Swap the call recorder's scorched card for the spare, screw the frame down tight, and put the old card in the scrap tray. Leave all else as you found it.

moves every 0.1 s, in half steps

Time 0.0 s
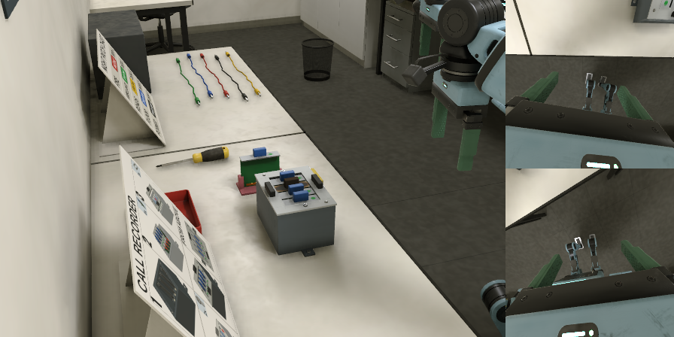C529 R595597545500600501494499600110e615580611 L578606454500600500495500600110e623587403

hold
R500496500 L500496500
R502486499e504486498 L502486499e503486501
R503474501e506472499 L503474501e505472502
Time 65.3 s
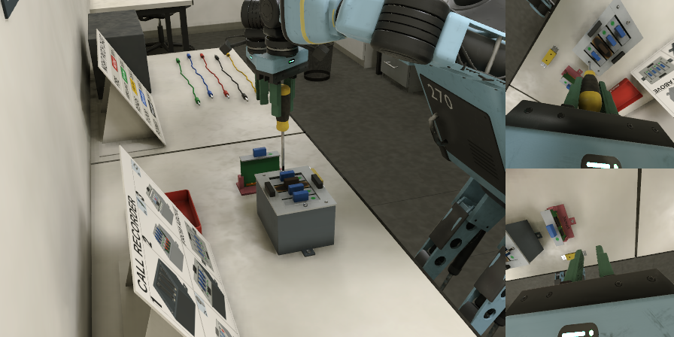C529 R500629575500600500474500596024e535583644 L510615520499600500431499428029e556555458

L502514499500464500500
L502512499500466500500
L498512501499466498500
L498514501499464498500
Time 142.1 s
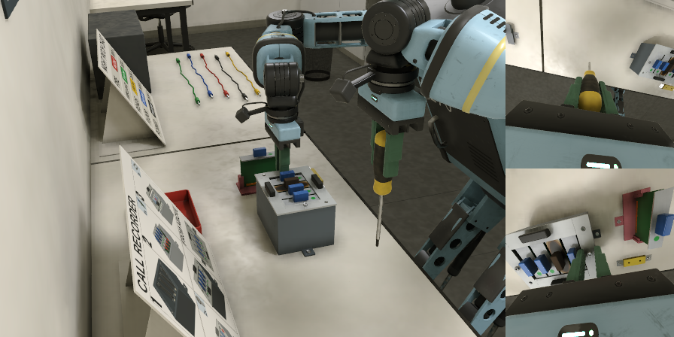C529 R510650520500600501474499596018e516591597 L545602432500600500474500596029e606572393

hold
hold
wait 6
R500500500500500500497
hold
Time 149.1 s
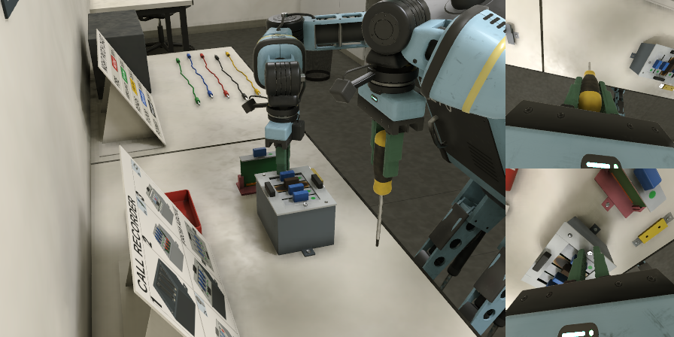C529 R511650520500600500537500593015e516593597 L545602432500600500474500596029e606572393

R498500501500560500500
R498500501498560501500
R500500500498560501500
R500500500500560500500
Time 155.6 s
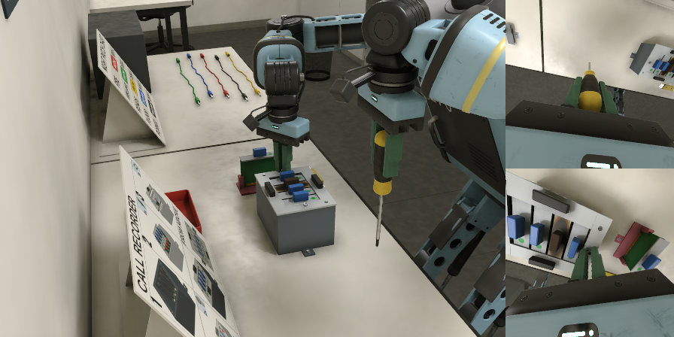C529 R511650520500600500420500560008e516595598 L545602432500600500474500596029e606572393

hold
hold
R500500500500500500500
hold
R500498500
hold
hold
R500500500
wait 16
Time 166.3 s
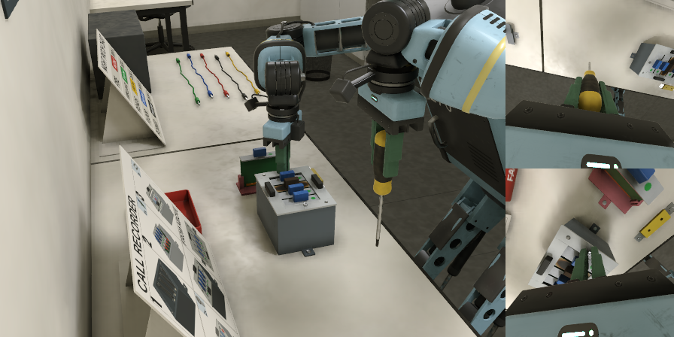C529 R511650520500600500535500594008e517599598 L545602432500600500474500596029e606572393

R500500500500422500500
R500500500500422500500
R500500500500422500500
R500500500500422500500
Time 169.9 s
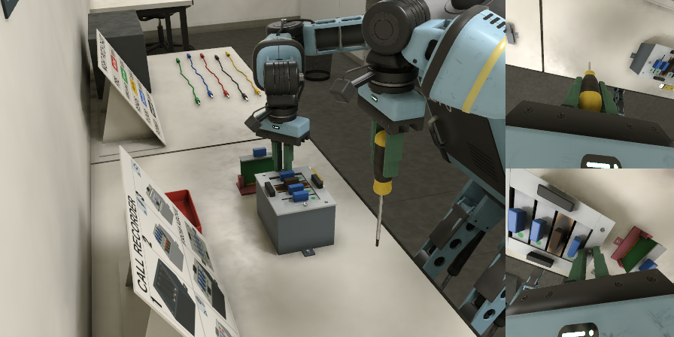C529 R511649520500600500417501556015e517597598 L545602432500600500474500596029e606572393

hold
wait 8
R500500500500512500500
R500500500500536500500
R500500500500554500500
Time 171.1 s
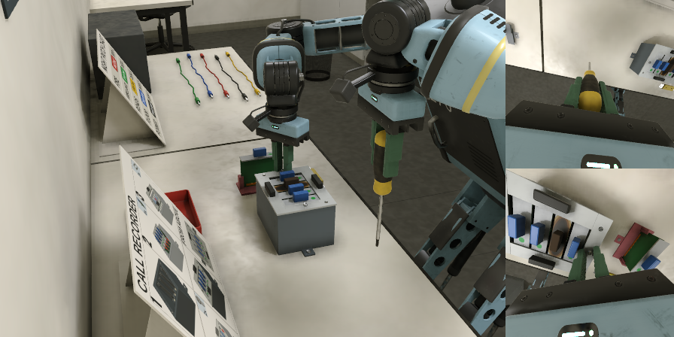C529 R511649520500600500425501566015e517598598 L545602432500600500474500596029e606572393

R500500500500560500500
R500500500500560500500
R500500500500560500500
R500500500500560500500
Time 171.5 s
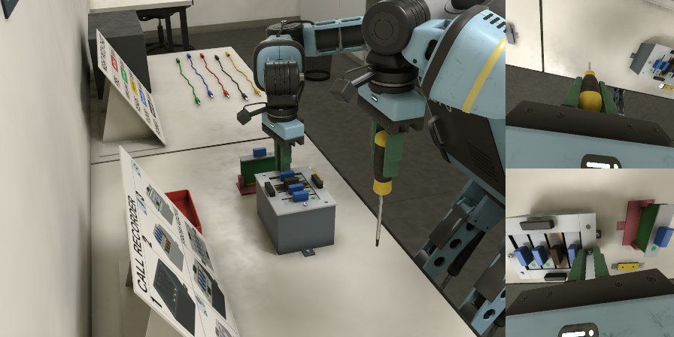C529 R511649520500600499462501593015e517598598 L545602432500600500474500596029e606572393

R500500500500562500500
R500500500500562500500
R500500500500560500500
R502500499500560500500
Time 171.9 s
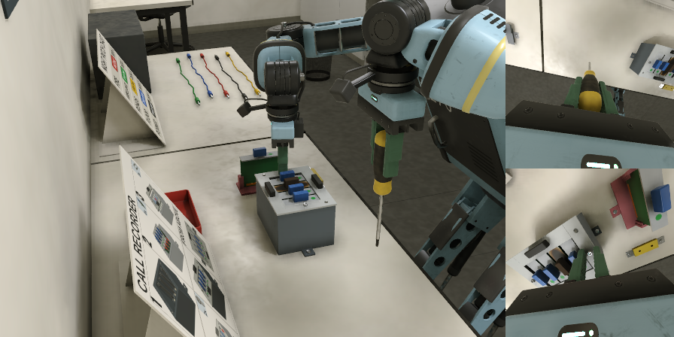C529 R511649520500600499509501600015e517599598 L545602432500600500474500596029e606572393

R502500499500560500500
R500500500500560500500
R500500500500560500500
R500500500500560500500
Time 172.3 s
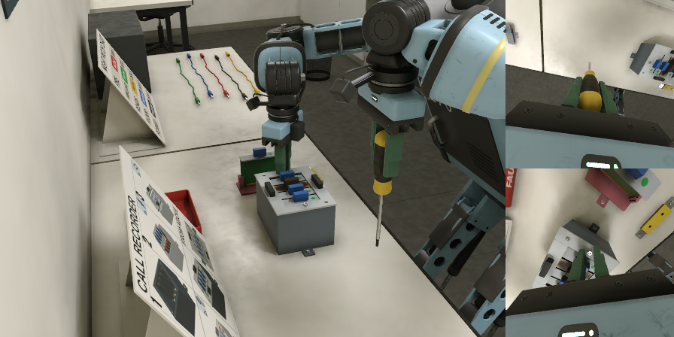C529 R511649520500600500552500585015e517601597 L545602432500600500474500596029e606572393

R500500500500560500500
R500500500500560500500
R498500501500560500500
R498500501500562500500
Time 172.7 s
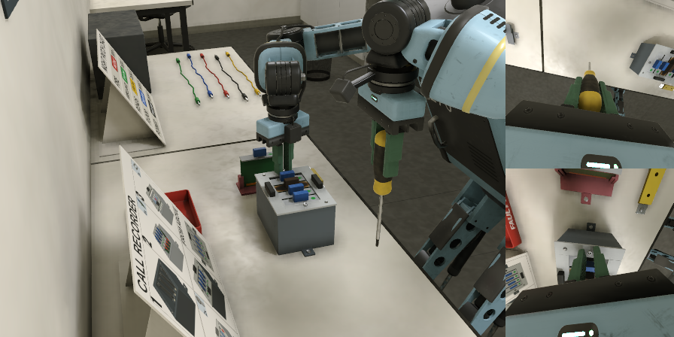C529 R510649520500600500585500553015e517602597 L545602432500600500474500596029e606572393

R500500500500560500500
R502500499500560500500
R502500499501560502500
R500500500501562502500
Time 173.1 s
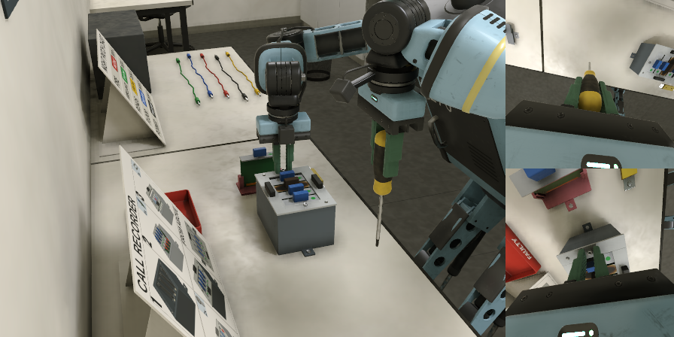C529 R511649520499600500600501509015e517603597 L545602432500600500474500596029e606572393

R500500500500562500500
R498500501500560500500
R498500501500560500500
R500500500500560500500
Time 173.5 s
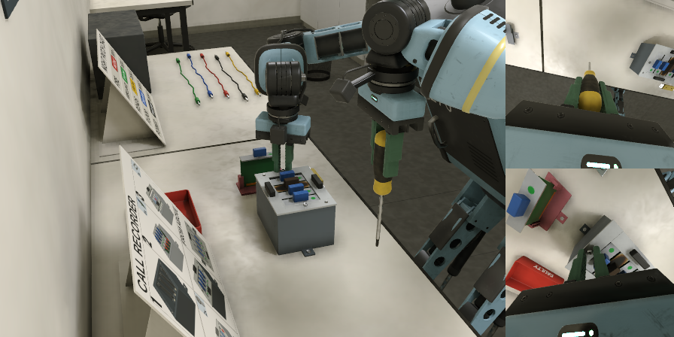C529 R510649520499600501593501463015e518604596 L545602432500600500474500596029e606572393

R501500502500548500500
R501500502500524500500
hold
hold
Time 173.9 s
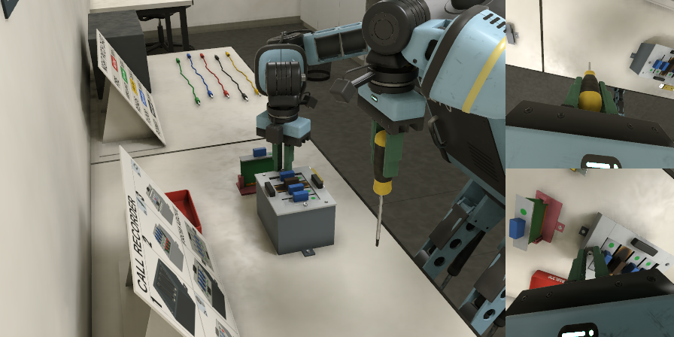C529 R511649521500600501582501443015e518605596 L545602432500600500474500596029e606572393

hold
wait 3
R500500500500500500497
hold
R500500500500500500497
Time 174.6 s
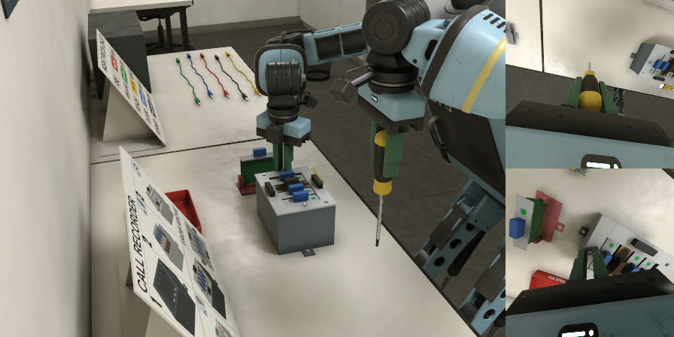C529 R511649521500600501583501444009e518605596 L545602432500600500474500596029e606572393

hold
R498500501500500500497
hold
hold
hold
R500500500
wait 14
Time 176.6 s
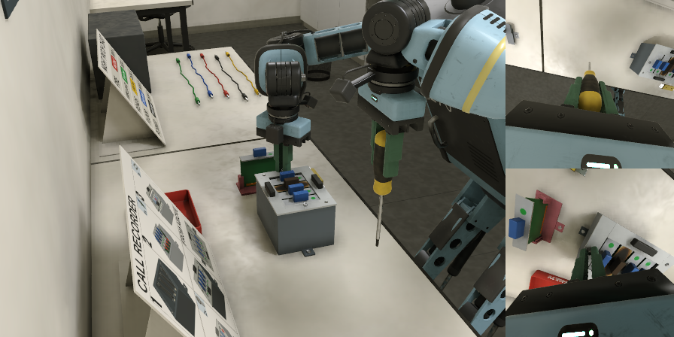C529 R511649521500600501583501444008e518605596 L545602432500600500474500596029e606572393

R500500500500486500500
R500500500500454500500
R500500500500430500500
R500500500498422501500
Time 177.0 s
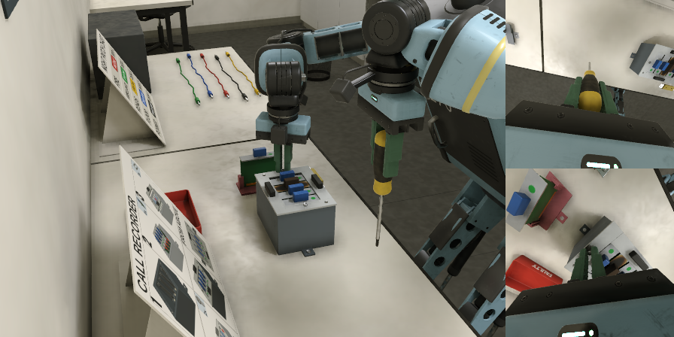C529 R511649521500600500598501478008e518604596 L545602432500600500474500596029e606572393

R500500500498422501500
R500500500500422500500
R500500500500422500500
R500500500500422500500
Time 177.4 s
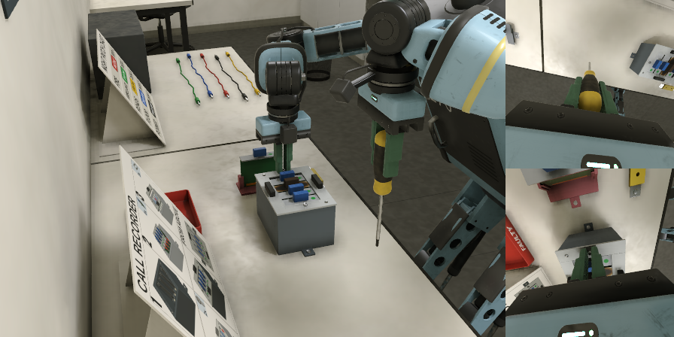C529 R510649520499600499593501537008e517603597 L545602432500600500474500596029e606572393

R500500500500422500500
R500500500500422500500
R500500500501422502500
R500500500501422502500
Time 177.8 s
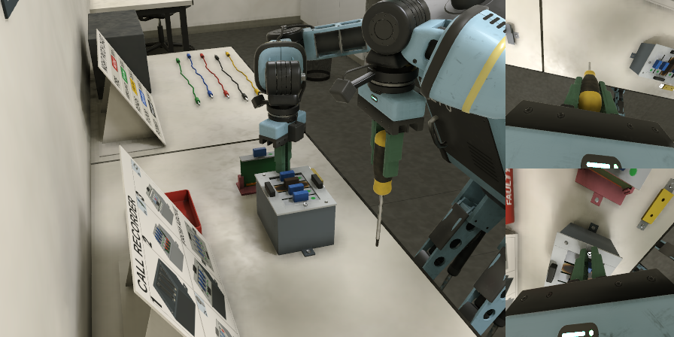C529 R511649520499600499556501583008e517602598 L545602432500600500474500596029e606572393

R500500500500422500500
R500500500500422500500
R500500500500422500500
R500500500502422499500
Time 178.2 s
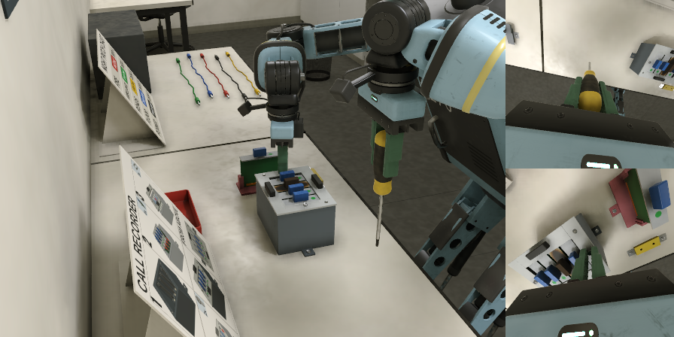C529 R511649520500600499507501600008e517600598 L545602432500600500474500596029e606572393

R500500500502422499500
R500500500500422500500
R500500500500422500500
R500500500500422500500
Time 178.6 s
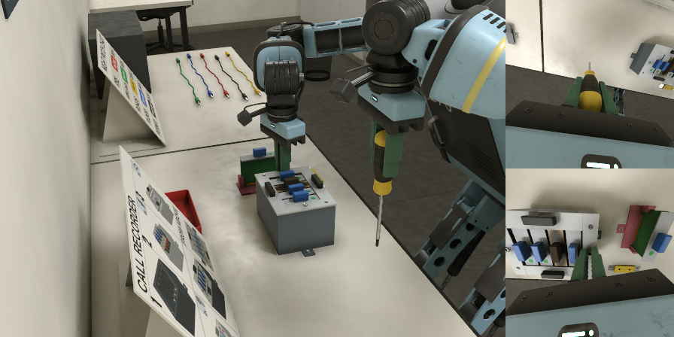C529 R511649520500600499449501586008e517599598 L545602432500600500474500596029e606572393

R500500500500422500500
R500500500500436500500
R500500500500468500500
hold
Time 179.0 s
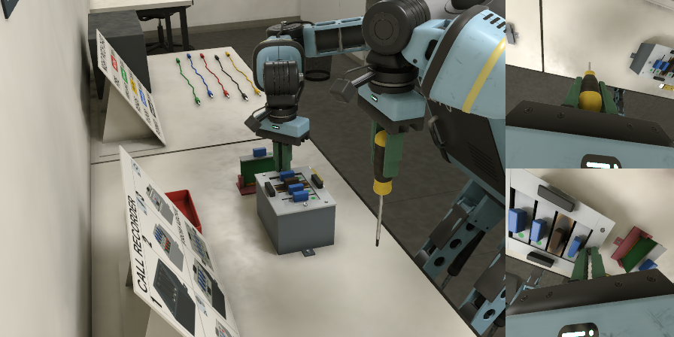C529 R511649520501600500417501556008e517599597 L545602432500600500474500596029e606572393

hold
R500500500500500500500
hold
hold
R500498500
hold
R500496500
hold
R500500500
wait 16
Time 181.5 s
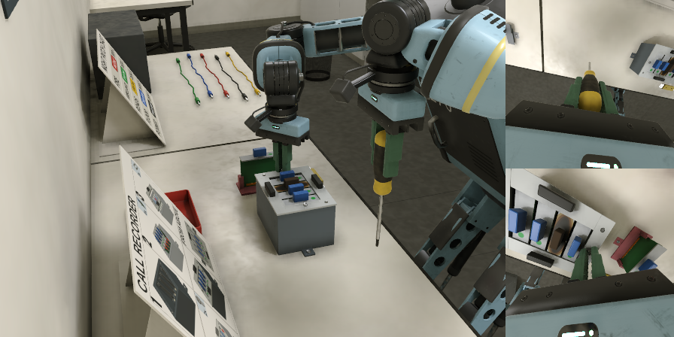C529 R511649520501600500417501556008e517599597 L545602432500600500474500596029e606572393

R500500500500500500507
hold
hold
hold
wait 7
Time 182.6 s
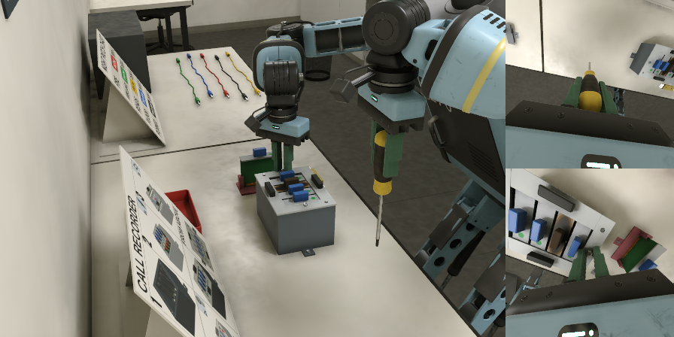C529 R511649520501600500417501556015e517599597 L545602432500600500474500596029e606572393

R500500500500510500500
R500500500500534500500
R500500500500552500500
R500500500500560500500
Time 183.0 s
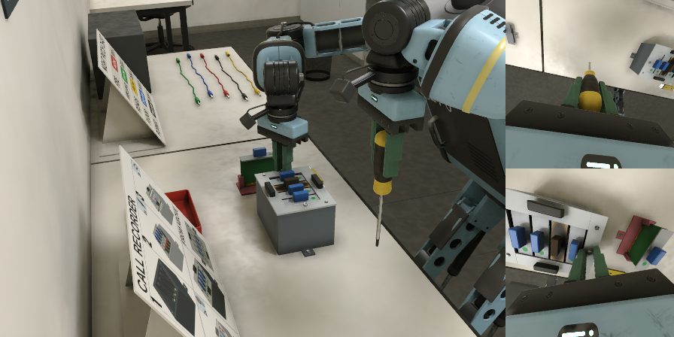C529 R511649520500600499432501573015e517599597 L545602432500600500474500596029e606572393

R500500500500560500500
R500500500500560500500
R500500500500560500500
R500500500500560500500
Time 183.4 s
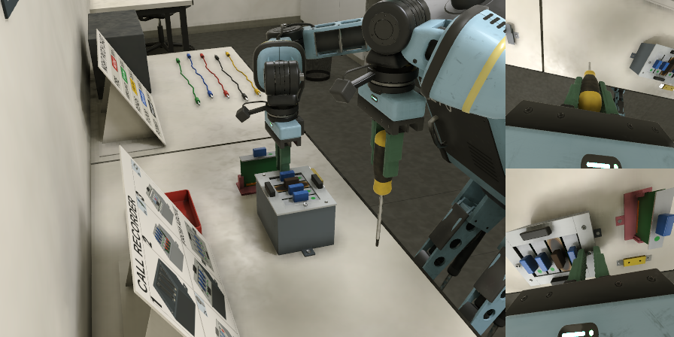C529 R511649520500600499478501598015e517600598 L545602432500600500474500596029e606572393

R500500500500562500500
R500500500500560500500
R500500500500560500500
R502500499500560500500
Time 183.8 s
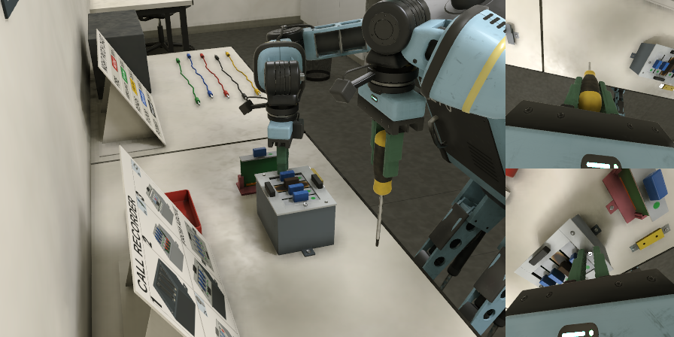C529 R511649520500600499524501597015e517601597 L545602432500600500474500596029e606572393

R500500500500560500500
R500500500500560500500
R500500500500562500500
R500500500500560500500
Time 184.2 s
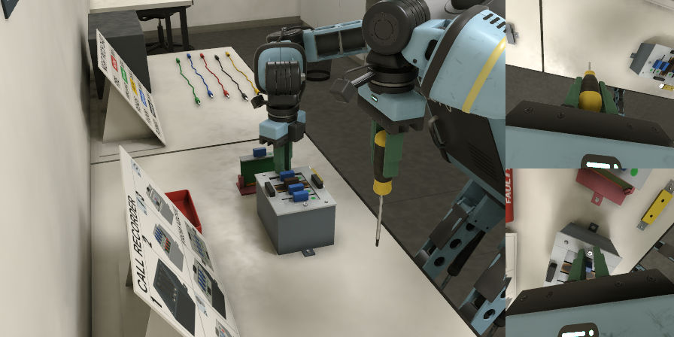C529 R511649520500600500565500576015e517603597 L545602432500600500474500596029e606572393

R500500500500560500500
R500500500500560500500
R500500500500560500500
R501500502500560500500
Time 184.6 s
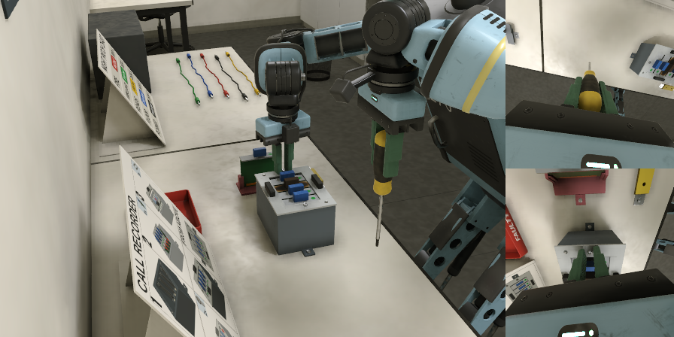C529 R510649520500600500592500539015e518604597 L545602432500600500474500596029e606572393

R501500502501562502500
R498500501501560502500
R499500498500560500500
R500500500500560500500
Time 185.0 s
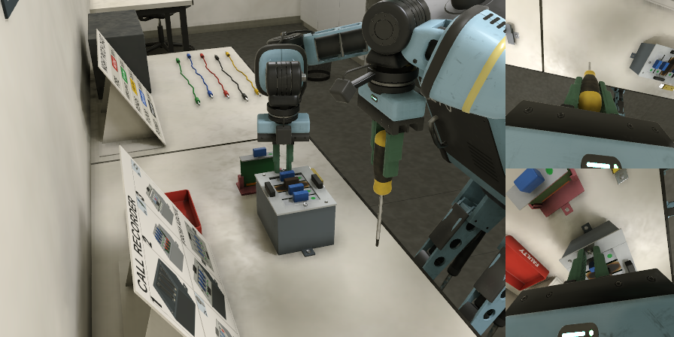C529 R510649520499600500600501499015e518605596 L545602432500600500474500596029e606572393

R500500500500560500500
R500500500500560500500
R500500500500562500500
R498500501500552500500
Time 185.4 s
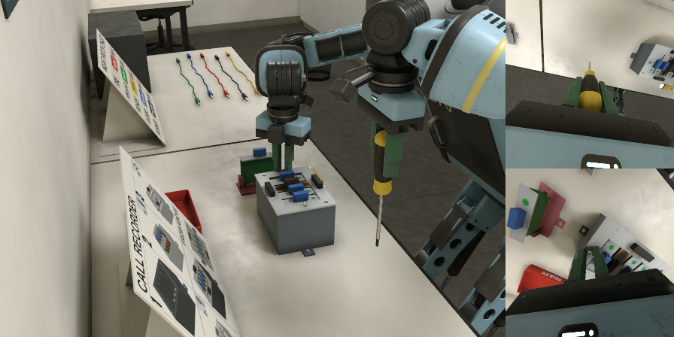C529 R510649520499600501586501450015e518607596 L545602432500600500474500596029e606572393

R498500501500526500500
hold
R502500499500500500500
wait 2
R501500502
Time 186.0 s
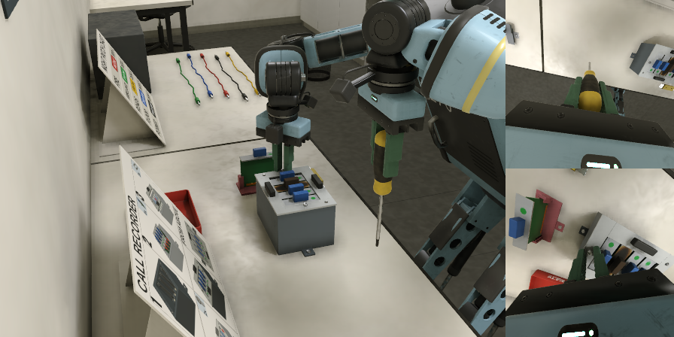C529 R510649520500600501583501444015e518607596 L545602432500600500474500596029e606572393

hold
hold
hold
R500500500500500500497
hold
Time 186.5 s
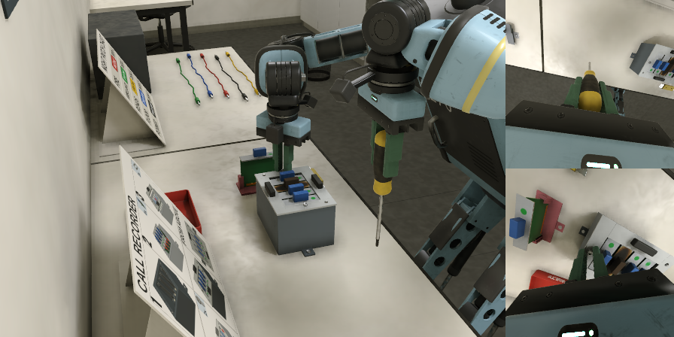C529 R511649521500600501583501444012e518607596 L545602432500600500474500596029e606572393

R500500500500500500497
hold
R500500500500500500497
hold
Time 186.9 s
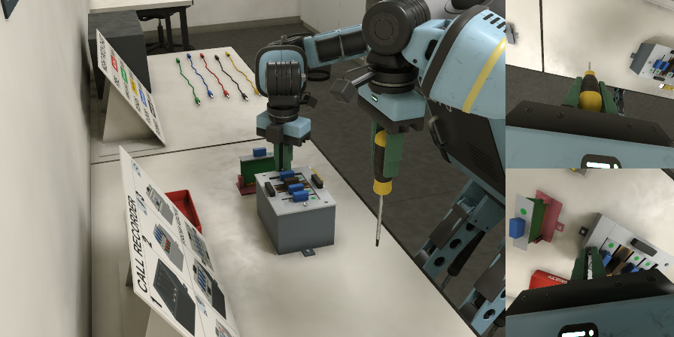C529 R511649521500600501583501444008e518607596 L545602432500600500474500596029e606572393

hold
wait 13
R500500500500488500500
R498500501500458500500
R498500501500432500500
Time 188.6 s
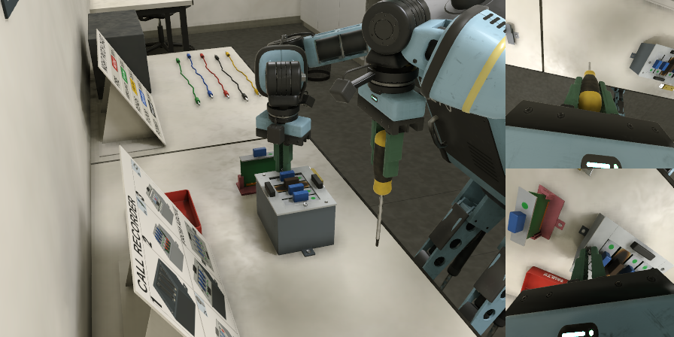C529 R511649521500600500590501456008e518607596 L545602432500600500474500596029e606572393

R498500501500422500500
R500500500498422501500
R500500500498422501500
R500500500500422500500
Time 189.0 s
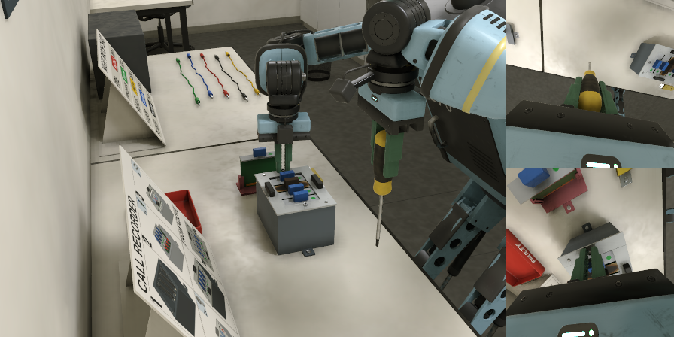C529 R511649520499600499600501507008e518605597 L545602432500600500474500596029e606572393

R500500500500422500500
R500500500500422500500
R500500500501422502500
R500500500501422502500
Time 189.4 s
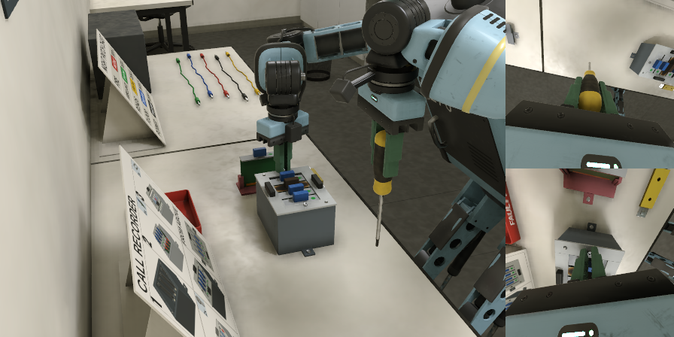C529 R510649520499600499574501568008e517603598 L545602432500600500474500596029e606572393

R500500500500422500500
R500500500500422500500
R500500500500424500500
R500500500502424499500
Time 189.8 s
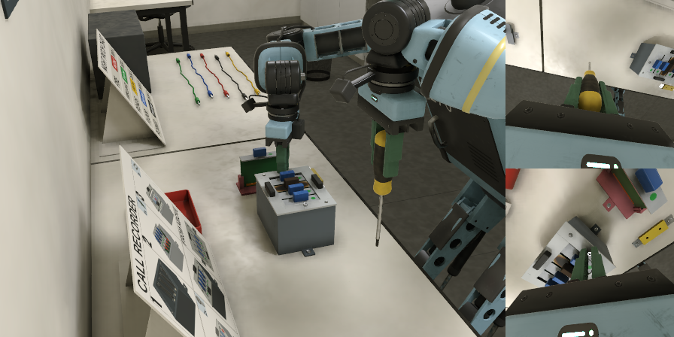C529 R511649520500600499523501597008e517602598 L545602432500600500474500596029e606572393

R500500500502422499500
R500500500500422500500
R500500500500422500500
R500500500500422500500
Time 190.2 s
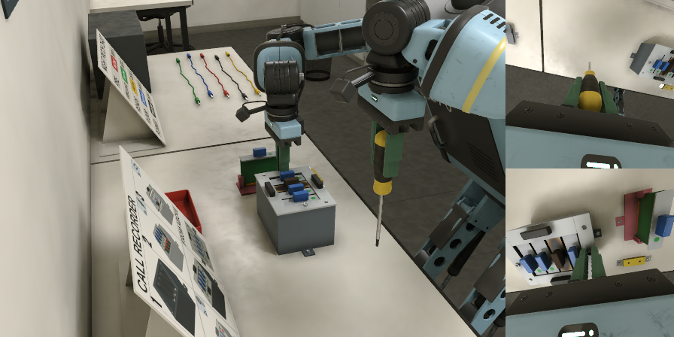C529 R511649520500600499471501596008e517601598 L545602432500600500474500596029e606572393

R500500500500422500500
R500500500500422500500
R500500500500434500500
R500500500500464500500
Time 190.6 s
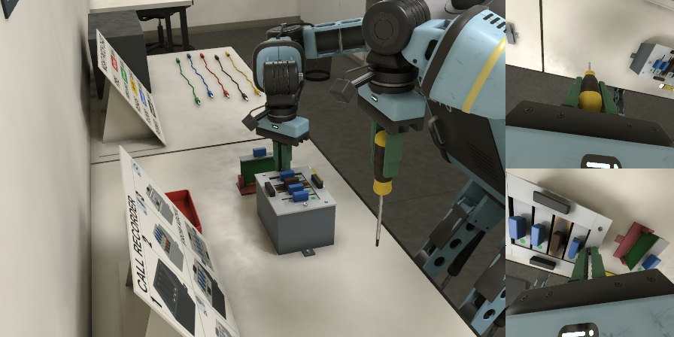C529 R511649520501600499420501560008e517600597 L545602432500600500474500596029e606572393

hold
hold
R500500500500500500500
hold
hold
R500498500
hold
hold
R500496500
R500500500
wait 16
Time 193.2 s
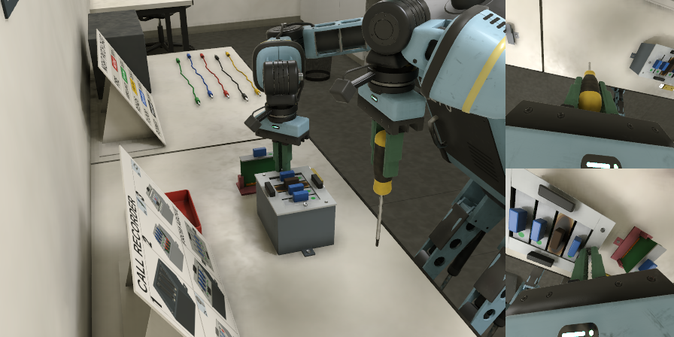C529 R511649520501600499417501556008e517600597 L545602432500600500474500596029e606572393

R500500500500500500507
hold
hold
hold
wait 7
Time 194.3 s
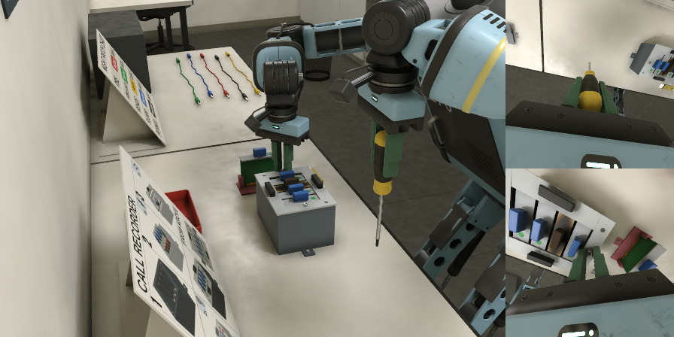C529 R511649520501600499417501556015e517600597 L545602432500600500474500596029e606572393

R500500500500510500500
R500500500500534500500
R500500500500552500500
R500500500500560500500
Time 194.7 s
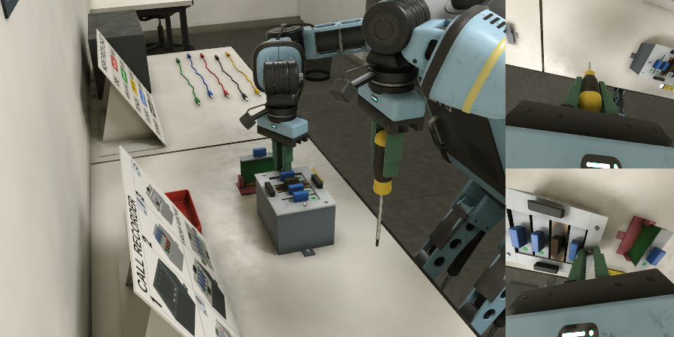C529 R511649520501600499436501577015e517600597 L545602432500600500474500596029e606572393

R500500500500562500500
R500500500500560500500
R500500500500560500500
R503500501500560500500
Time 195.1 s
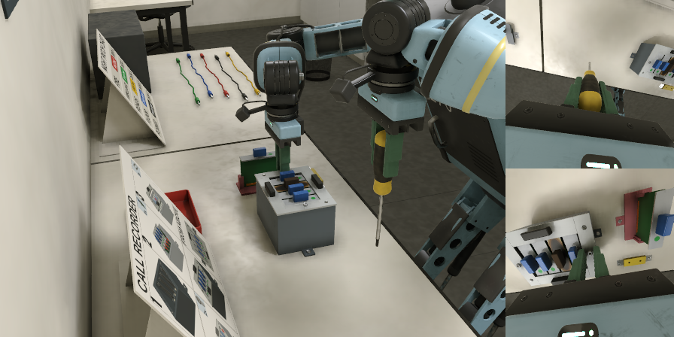C529 R511649520500600499478501598015e517601597 L545602432500600500474500596029e606572393

R503500501500560500500
R500500500500560500500
R498500501500560500500
R499500498500560500500
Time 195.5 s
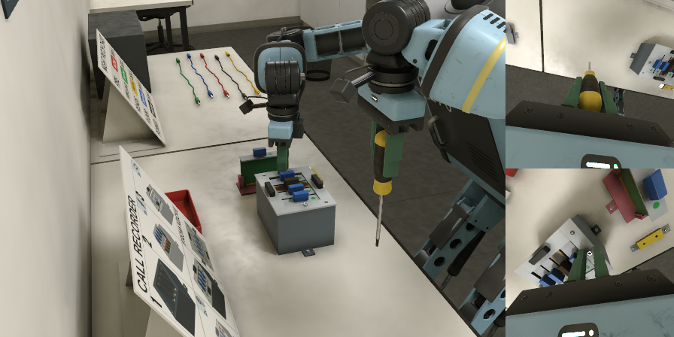C529 R511649520500600499524501597015e517603598 L545602432500600500474500596029e606572393

R500500500500560500500
R500500500500560500500
R500500500500560500500
R500500500500560500500
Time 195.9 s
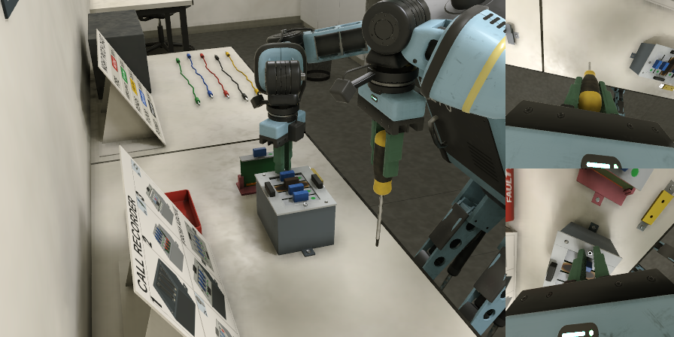C529 R511649520500600499565501576015e518604597 L545602432500600500474500596029e606572393

R500500500500560500500
R500500500500560500500
R500500500500562500500
R498500501500562500500
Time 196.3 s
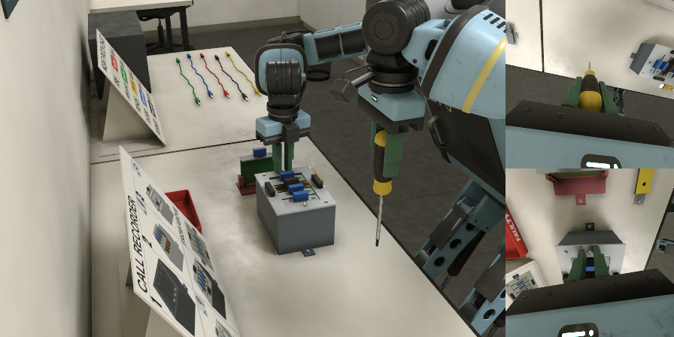C529 R510649520499600500592501539015e518605597 L545602432500600500474500596029e606572393

R501500502500560500500
R501500502500560500500
R500500500500560500500
R500500500501560502500
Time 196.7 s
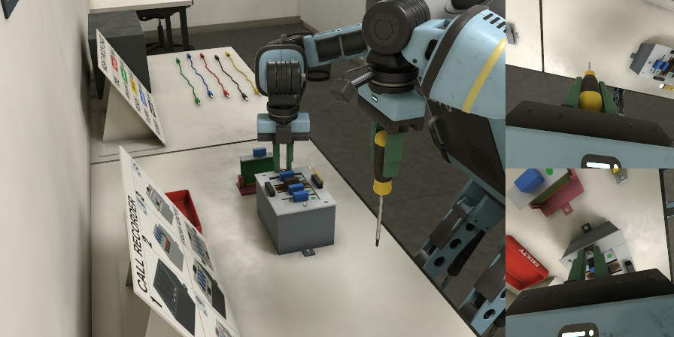C529 R510649520499600500600501493015e518607596 L545602432500600500474500596029e606572393

R500500500501560502500
R500500500500560500500
R500500500500560500500
R500500500500552500500
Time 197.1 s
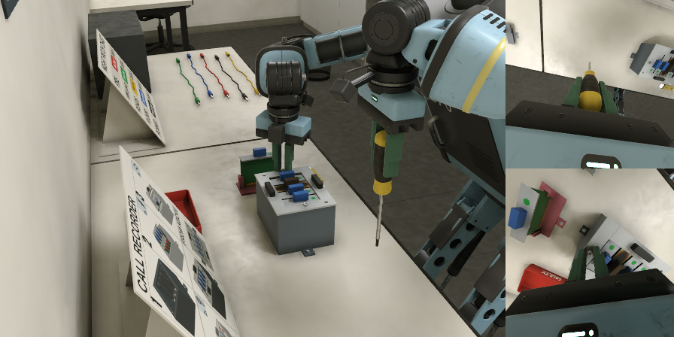C529 R510649521499600501589501455015e518608596 L545602432500600500474500596029e606572393

R500500500500528500500
hold
hold
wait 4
R499500498500500500497
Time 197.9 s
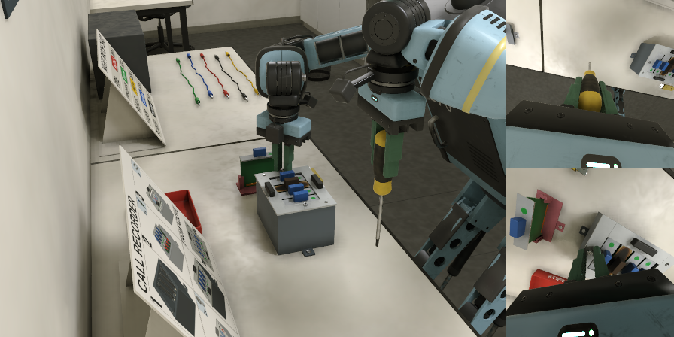C529 R510649521499600501583501444015e518609595 L545602432500600500474500596029e606572393

hold
R500500500500500500497
hold
R499500503500500500497
